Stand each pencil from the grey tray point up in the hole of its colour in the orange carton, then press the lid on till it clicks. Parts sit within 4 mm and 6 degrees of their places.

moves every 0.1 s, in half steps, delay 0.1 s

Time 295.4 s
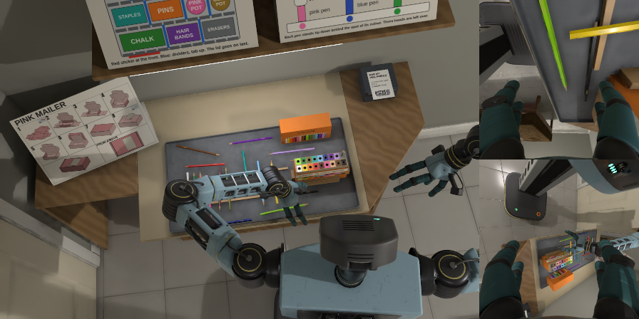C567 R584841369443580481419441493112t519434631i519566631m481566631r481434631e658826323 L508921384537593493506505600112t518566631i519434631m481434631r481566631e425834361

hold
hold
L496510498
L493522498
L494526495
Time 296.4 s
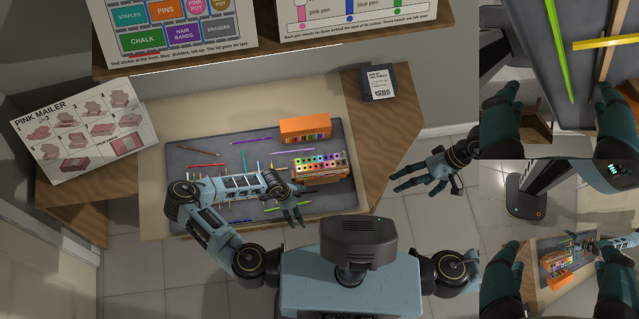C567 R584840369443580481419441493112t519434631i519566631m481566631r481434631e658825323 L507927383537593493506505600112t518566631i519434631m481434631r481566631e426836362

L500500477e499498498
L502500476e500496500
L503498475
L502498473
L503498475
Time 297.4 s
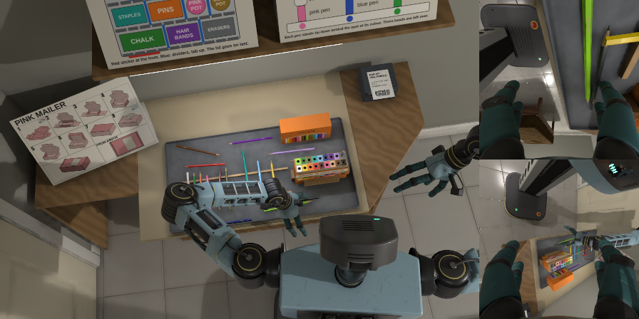C567 R584840369443580481419441493112t519434631i519566631m481566631r481434631e658825323 L508925376537593493506505600112t518567631i519434631m481434631r481566631e424836360

L500474497
hold
L499494498
hold
hold
L491480502500510500500t500488500i500513500m500512500r500488500
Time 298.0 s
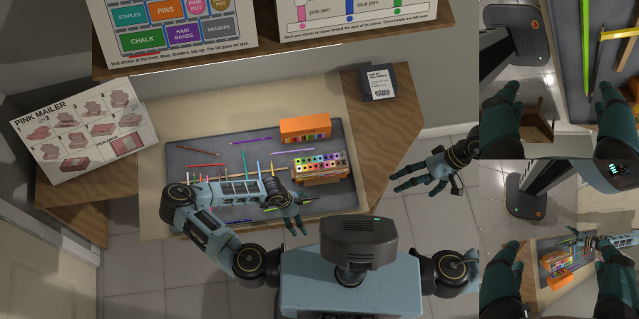C567 R584840369443580481419441493112t519434631i519566631m481566631r481434631e658825323 L508922376537593493506505600112t518567631i519434631m481434631r481566631e423834359

L481462505501524502500
L472452509502546503500t500490499i500512500m500512500r500488500
L467452513504566505500t500498500i500501500m500501500r500499500
L465460520505582506500t500495500i500508501m500508501r500492501
L464466525505592506500i500503500m500504500r500496500e518474524
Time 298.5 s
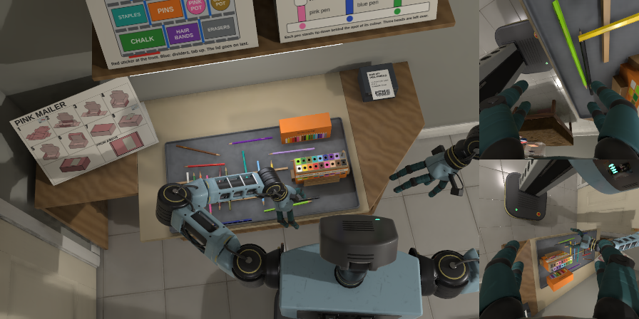C567 R584840369443580481419441493112t519434631i519566631m481566631r481434631e658825323 L503914378531594484538503593091t518554632i519447631m481446632r481554632e422830358

L464476528506598508500i500508501m500508501r500492501
L463482531506600508500i500500499m500501499r500499499
L465488530506600508500t500495500i500507500m500506500r500494500
L465490530506600508500t500500499i500498499m500498499r500502499
L465494527506598508500t500501500
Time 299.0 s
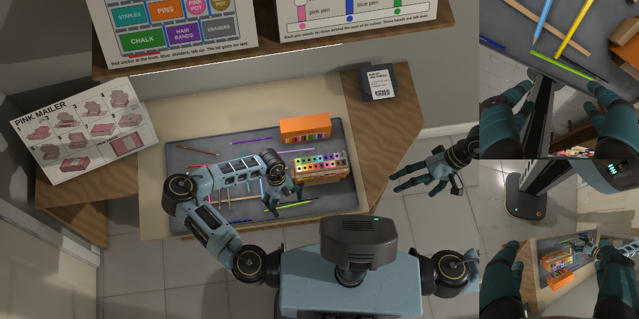C567 R584840369443580481419441493112t519434631i519566631m481566631r481434631e658826323 L495910384510596473588503547078t518548631i519454631m481453632r481547632e427827364

L462496526506598508500
L464500528506598508500t500501500e527488522
L465502527506600508500e526486520
L467504526508600507500e523486517
L468506524508600507500
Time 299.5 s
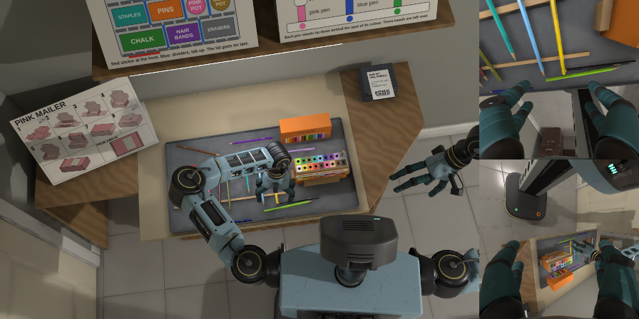C567 R584840369443580481419441493112t519434631i519566631m481566631r481434631e658825323 L487910390488597478597508479083t518550631i519450631m481450631r481550631e432825368

L467508523508600507500
L467510523507598510500
L469516522507598510500
L472520519507598510500
L477524515508592507500
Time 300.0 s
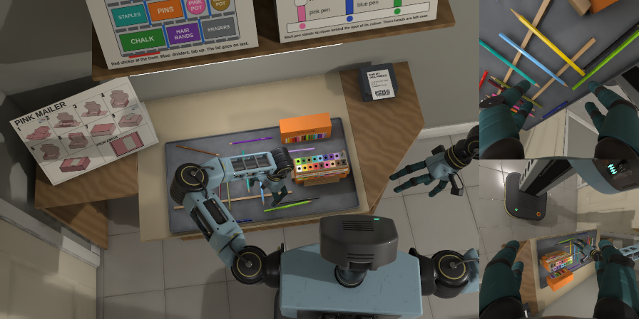C567 R584840369443580481419441493112t519434631i519566631m481566631r481434631e658825323 L480913395473596498560515421083t518550631i519450631m481450631r481550631e433824369

L481528512505582506500
L486534508504562505500e492518496
L492536506502544503500e498524497
L494528502
hold
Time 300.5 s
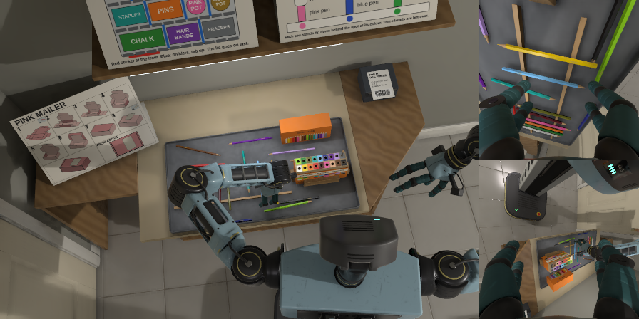C567 R584840369443580481419441493112t519434631i519566631m481566631r481434631e658826323 L477920397472595512521518404083t518550631i519450631m481450631r481550631e432827368

L499506498
hold
hold
hold
L502510496502502499500
L504520492
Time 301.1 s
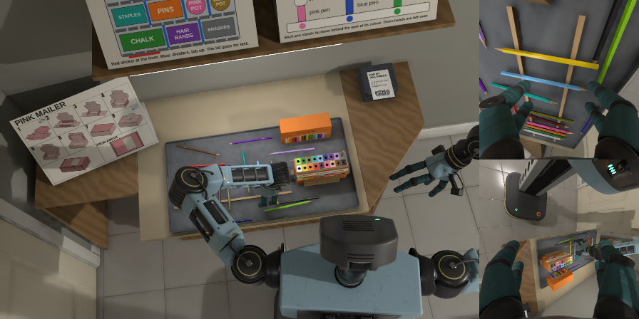C567 R584840369443580481419441493112t519434631i519566631m481566631r481434631e658826323 L477921397473595513520518404083t518550631i519450631m481450631r481550631e432827368

L502524493
L501522494
L499516496
L499512496
L501506492
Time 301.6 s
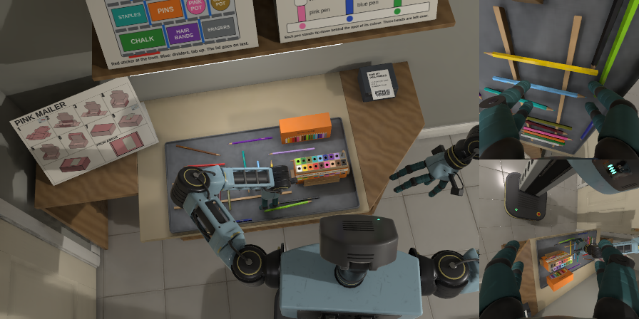C567 R584840369443580481419441493112t519434631i519566631m481566631r481434631e658826323 L478925396473595513519519404083t518550631i519450631m481450631r481550631e433829369

L502502483
L503500478
L502500473
L504500472
L503500475e492512493
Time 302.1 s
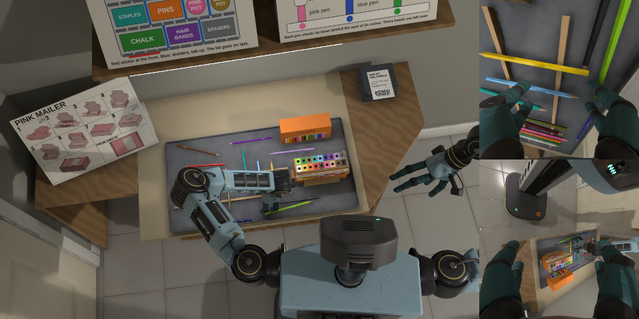C567 R584840369443580481419441493112t519434631i519566631m481566631r481434631e658826323 L479925393473595513519519404083t518550631i519450631m481450631r481550631e432830368

L501494482e491510492
L500488490e490512490
L498476497
L499468498
L499472498
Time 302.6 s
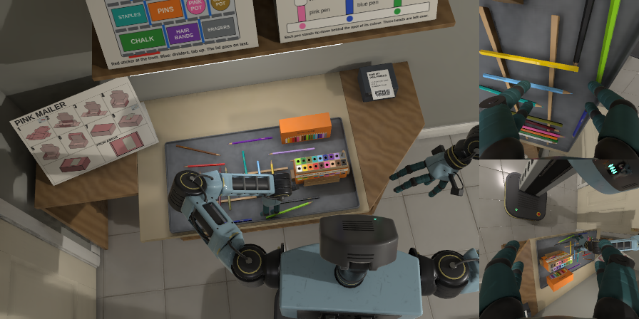C567 R584840369443580481419441493112t519434631i519566631m481566631r481434631e658826323 L479922391473595513519519404083t518550631i519450631m481450631r481550631e430831366

hold
hold
hold
hold
L505484496506482495500t500494499i500506499m500506499r500494499
L510468493511464489500t500488490i500513488m500513489r500487489
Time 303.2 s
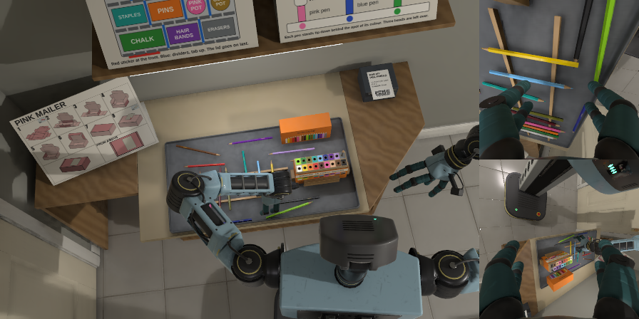C567 R584840369443580481419441493112t519434631i519566631m481566631r481434631e658826323 L479920390473595513520519404083t518550631i519450631m481450631r481550631e429830366

L515458491517442482500t500486487i500514487m500513487r500486487
L518456491519426478500t500484483i500516483m500516483r500484483
L520464493520412474500t500488487i500512487m500513487r500487487
L521472494519404473500t500491491i500510490m500510490r500490490
L520480497516398472500t500492495i500509494m500509494r500491494
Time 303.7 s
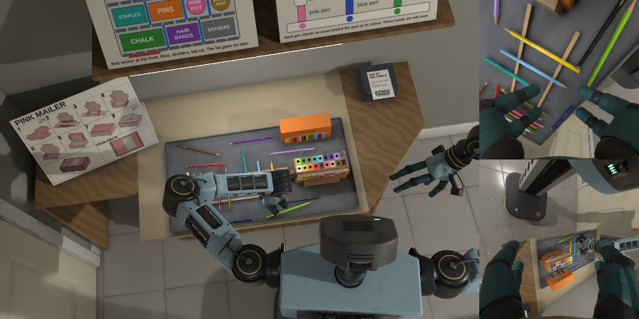C567 R584840369443580481419441493112t519434631i519566631m481566631r481434631e658826323 L483913389480597514563524426040t519527612i519471613m481471613r481529613e425830362

L519486498515396473500t500490498i500509497m500509497r500491497e491504492
L517492499512394473500t500489500i500510499m500510499r500490499
L519496498510394474500t500496500i500506500m500507499r500494499
L519500498509394475500t500498499i500504498m500505498r500495498
L519502498507394477500t500496500i500504500m500504500r500495500
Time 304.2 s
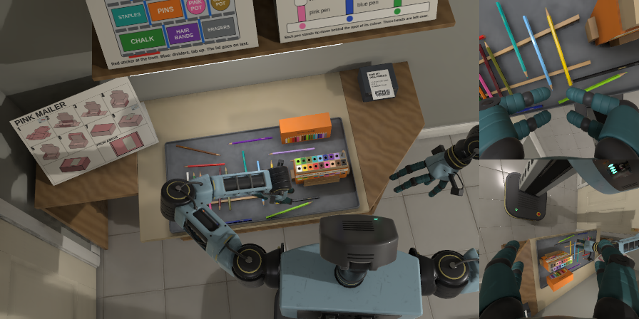C567 R584840369443580481419441493112t519434631i519566631m481566631r481434631e658825323 L487911389489599512599512491017t519516609i519483609m481483609r481517609e424832361

L519504498504392479500t500497499i500503499m500503499r500497499
L519506498503392480500t500495497i500507496m500506496r500494496
L519508498499392483500t500499500i500501500m500501500r500499500e506512505
L519510498498392484500t500497499i500504498m500504498r500496498
L517512499496392485500t500500501i500500501m500500501r500500501
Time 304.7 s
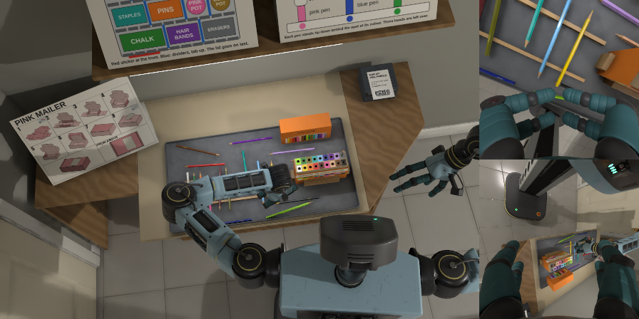C567 R584840369443580481419441493112t519434631i519566631m481566631r481434631e658825323 L491912390495600508578499563007t518512608i519488607m481488607r481512607e425835361

L517514499496390488500t500498498i500504498m500504498r500496498
L518516501494390489500t500501501i500499502m500499502r500501502
L520522500494394492500
L523538500494412495500t500502502
L524552499495434496500
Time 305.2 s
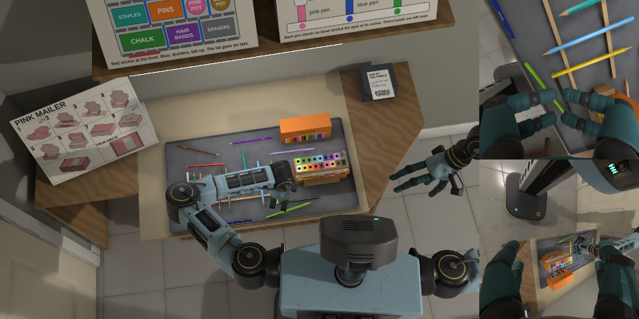C567 R584840369443580481419441493112t519434631i519566631m481566631r481434631e658825323 L495915390499600502513498599006t519511608i519489608m481489608r481511608e427840362

L520566497496460498500e527530515
L512566496
L505548496
hold
hold
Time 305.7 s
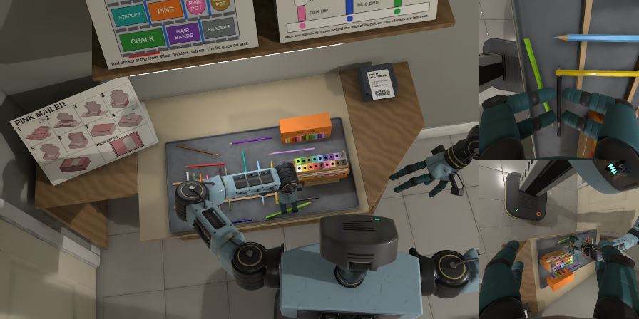C567 R584840369443580481419441493112t519434631i519566631m481566631r481434631e658825323 L498927390500600499489501599008t518512609i519488609m481488609r481511609e432845364

L499502498
hold
hold
hold
L499512498
L498524497
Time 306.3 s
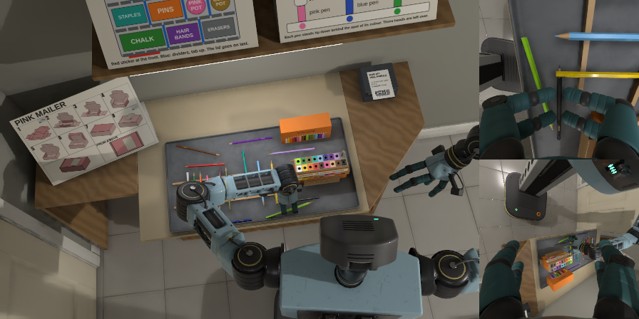C567 R584840369443580481419441493112t519434631i519566631m481566631r481434631e658825323 L498928390500600499489501599008t518512609i519488609m481488609r481511609e432846364

L499532498
L499530498
L500524500
L500516497
L500510497
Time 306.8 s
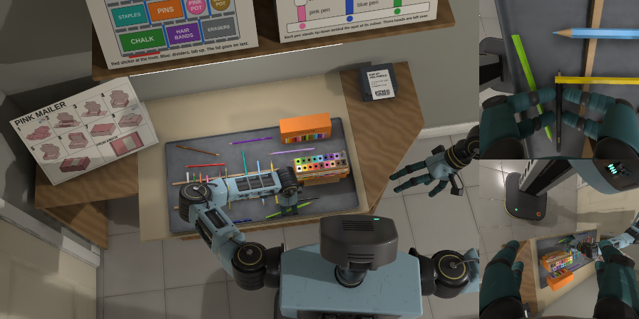C567 R584840369443580481419441493112t519434631i519566631m481566631r481434631e658825323 L498934390500600499489501599008t518512609i519488609m481488609r481511609e433848364

hold
hold
hold
Lt500495500i500504500m500505500r500495500
hold
Lt500495500i500504500
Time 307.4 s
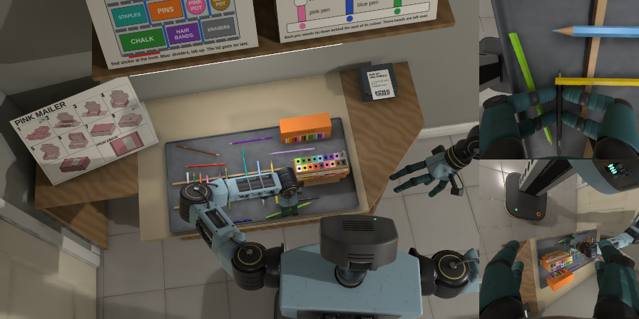C567 R584840369443580481419441493112t519434631i519566631m481566631r481434631e658825323 L498934390500600499489501599002t518509609i519490609m481491609r481509609e433848364

Lt501500500i500500501m500501500r500499500
Lt500498498i500503497m500504497r500496497
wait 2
Lt500499499i500502499m500503498r500497498
L500498500
hold
L504496499
L510496497
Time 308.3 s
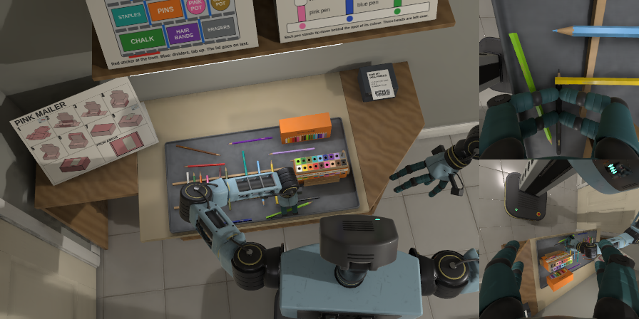C567 R584840369443580481419441493112t519434631i519566631m481566631r481434631e658826323 L499934390500600499489501599000t519507608i519492608m481492608r481507608e433848364

L516494495
L521492494i500502499m500503498r500497498
L522486493t500499499i500503498m500504497
L518474494t500498499i500504498r500496497
L511462494m500505497r500495497
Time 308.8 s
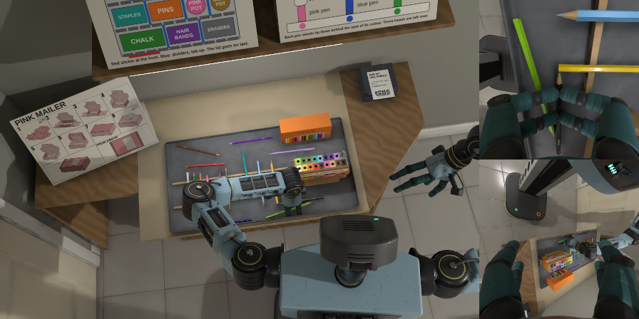C567 R584840369443580481419441493112t519434631i519566631m481566631r481434631e658825323 L503932389500600499489500599000t519507608i519492608m481493608r481507608e435848366

L506468495t500497498i500505497m500505496r500495496
Lm500506496r500494496
Li500506496m500507495r500494495
Lt500496497i500506495r500493494
Li500507495m500508494r500492494
Lt500495497
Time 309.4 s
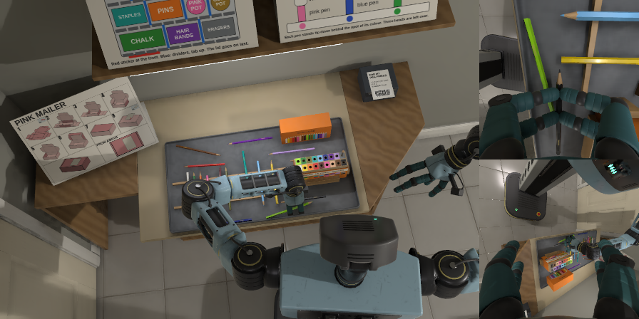C567 R584840369443580481419441493112t519434631i519566631m481566631r481434631e658825323 L503928389500600499489500599000t519507608i519493608m481493608r481507608e435847366

Li500507494m500508493r500492493e499508496
Le497536480
Le496560465
L499500498e497576454
Le501580449
Le509580445
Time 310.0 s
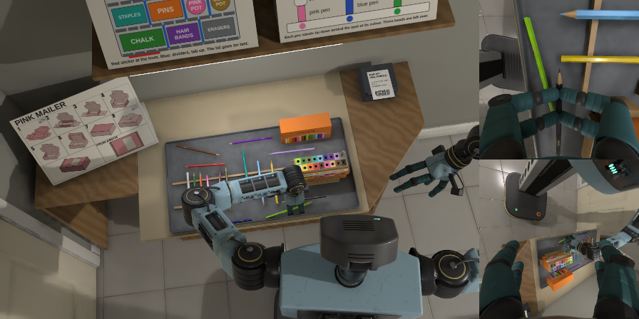C567 R584840369443580481419441493112t519434631i519566631m481566631r481434631e658825323 L504928389500600499489501599000t519507608i519493608m481493608r481507608e435858360

Le515580443
Le522580440
Le529578440
L496500498e526558452
hold
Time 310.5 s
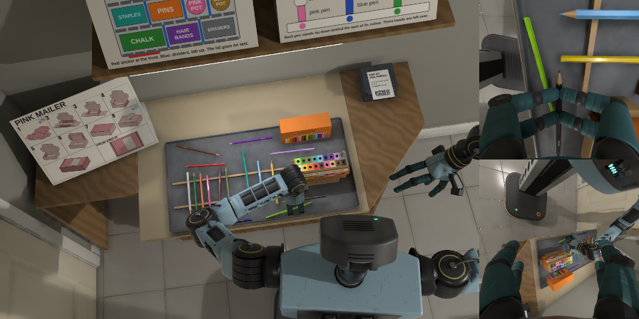C567 R584840369443580481419441493112t519434631i519566631m481566631r481434631e658825323 L504928389500600499489501599000t519507608i519493608m481493608r481507608e439873348

hold
hold
hold
L502484499501516492500
L502466499501534484500
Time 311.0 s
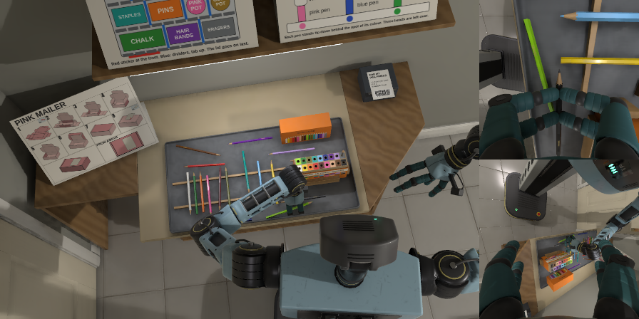C567 R584840369443580481419441493112t519434631i519566631m481566631r481434631e658825323 L503928389500600499489501599000t519507608i519493608m481493608r481507608e439875347

L501442502503552475500
L504424505504564469500
L506412505508570464500
L512404506511574461500
L515398506515574461500
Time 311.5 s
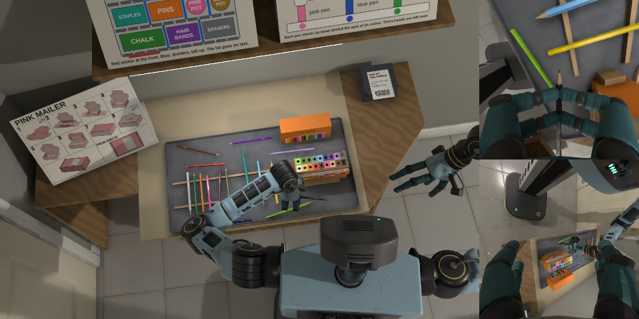C567 R584840369443580481419441493112t519434631i519566631m481566631r481434631e658825323 L505915389518598499528496596000t519507608i519493608m481493608r481507607e431868347

L519394508520574460500
L523396510524572459500
L524400512528570458500
L527406515534568459500
L528410516538566458500
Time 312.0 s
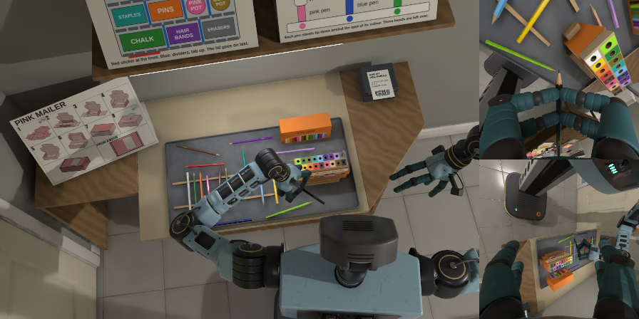C567 R584840369443580481419441493112t519434631i519566631m481566631r481434631e658825323 L510894392544590498567469568000t519507608i519493608m481493607r481507607e426861347

L528412516543562457500
L528414516547560456500e499502496
L528418516551556458500
L531420517555552457500
L531424517561548458500
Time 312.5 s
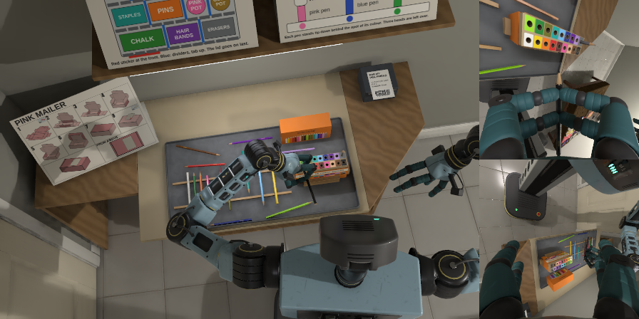C567 R584840369443580481419441493112t519434631i519566631m481566631r481434631e658825323 L516876395567574500573434520000t519507608i519493608m481493607r481507607e425861347

L533428517564544458500
L535434516568540460500
L536442518572534462500
L536448518576528464500
L536456518579522465500
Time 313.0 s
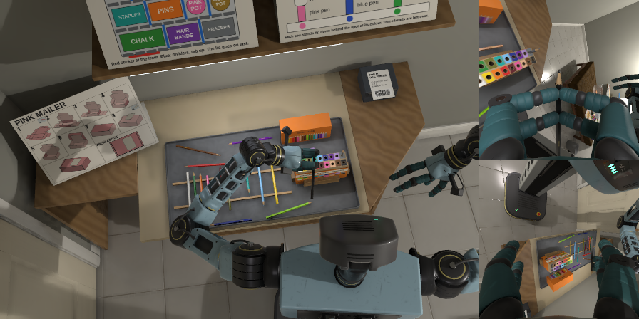C567 R584840369443580481419441493112t519434631i519566631m481566631r481434631e658825323 L524862399585552507551421466000t519507608i519493608m481493607r481507607e428865345

L536464518581518468500
L537470519582512472500i500508494m500508495r500492495
L541478521585506475500
L544486521584500478500e543552474
L544496521587494481500
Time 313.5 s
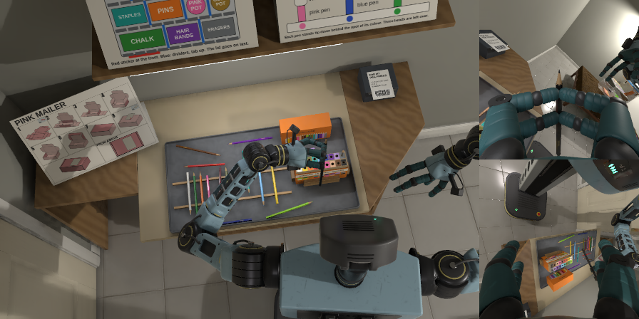C567 R584840369443580481419441493112t519434631i519566631m481566631r481434631e658825323 L532855403595526519531447421000t519507608i519493608m481493608r481507608e434874341

L547506522585488485500
L552524525580484489500
L555544529571482494500
L556570530549486495500
L551588527526490498500
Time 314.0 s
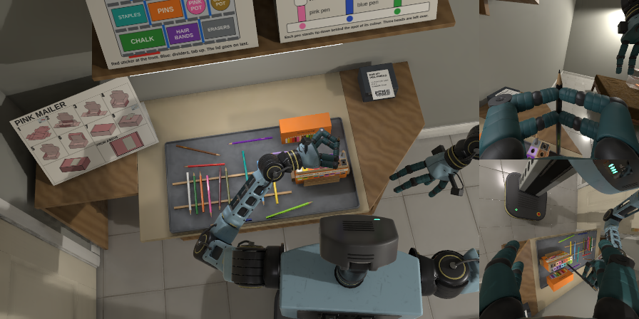C567 R584840369443580481419441493112t519434631i519566631m481566631r481434631e658825323 L541857409594504534534490406000t519507608i519493608m481493608r481507608e442882337

L537588519
L520576510
L508548504
L502526499
hold
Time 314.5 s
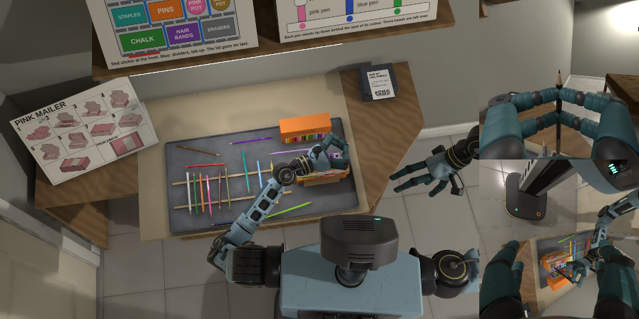C567 R584840369443580481419441493112t519434631i519566631m481566631r481434631e658825323 L548873413593499538538500407000t519507608i519493608m481493608r481507608e451887333

hold
hold
hold
L498502501
L498506501
L498510501
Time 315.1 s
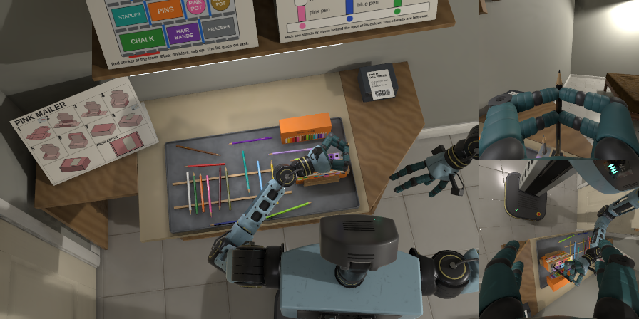C567 R584840369443580481419441493112t519434631i519566631m481566631r481434631e658825323 L549874413593500538538500407000t519507608i519493608m481493608r481507608e451887333

L499510498
L499506498
Lm500508492r500492493
hold
hold
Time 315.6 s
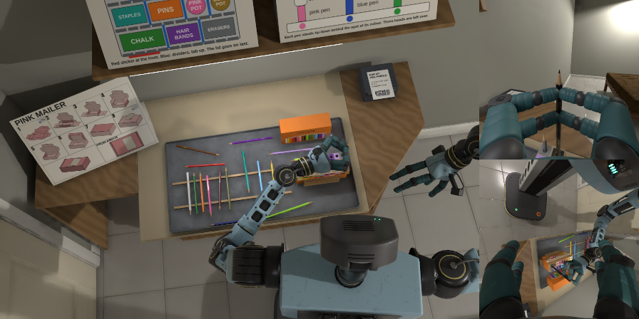C567 R584840369443580481419441493112t519434631i519566631m481566631r481434631e658825323 L549875414593500538538500407000t519507608i519493608m481493608r481507608e452888333

L497506500
L497514500
L499520498
L499524498
L500530497
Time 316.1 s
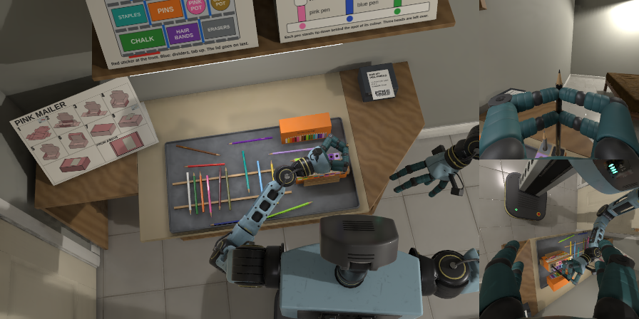C567 R584840369443580481419441493112t519434631i519566631m481566631r481434631e658825323 L549878414593499538538500407000t519507608i519493608m481493608r481507608e453888332

L500540497500500503500
L499558498
L499570498500500503500
L499558498
hold
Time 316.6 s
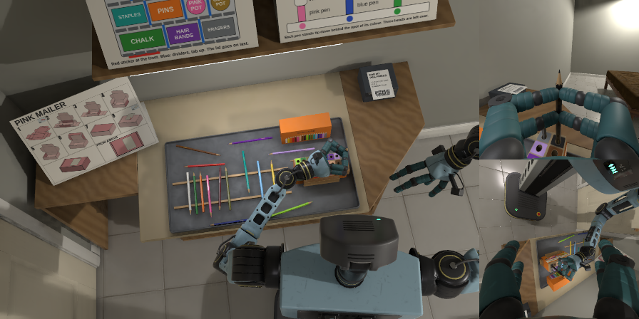C567 R584840369443580481419441493112t519434631i519566631m481566631r481434631e658825323 L549888414593501538538500407000t519507608i519493608m481493608r481507608e456890329

hold
L498502497
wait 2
Lt500498498i500504497m500504497r500496497
Lt500500501i500500501m500500499r500500499
Lt500502500i500498500m500498500r500502500
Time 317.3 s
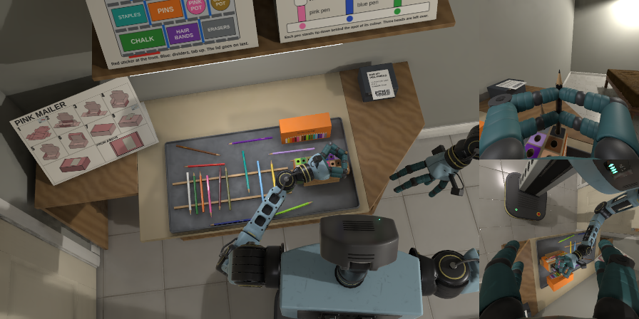C567 R584840369443580481419441493112t519434631i519566631m481566631r481434631e658825323 L549891414593501538538500407000t519507608i519493608m481493608r481507608e457890328

Lt500504500i500496500m500496500r500504500
Lm500497500
Lt500503500
Li500498501m500499501r500502501
Lt500501501m500499501
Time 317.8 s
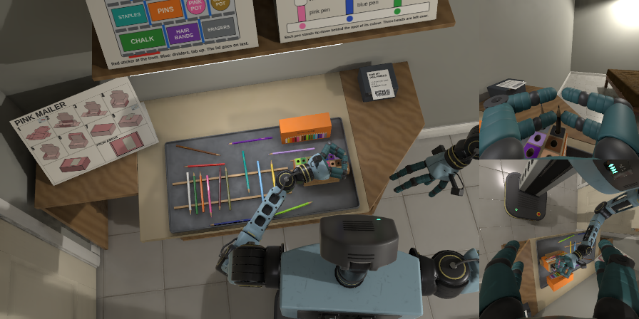C567 R584840369443580481419441493112t519434631i519566631m481566631r481434631e658825323 L549891414593501538538500407006t519511608i519489608m481489608r481511608e457890328

L496498498
hold
L488492494
L477486490
L467470487
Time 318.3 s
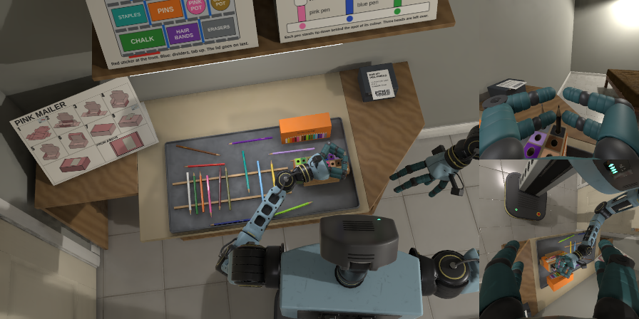C567 R584840369443580481419441493112t519434631i519566631m481566631r481434631e658825323 L548890413593501538538500407008t519512609i519488609m481488609r481511609e455890328

L465448487
L466422488
L470400490e451476518
L478406491e460478520
L487438493e478486514
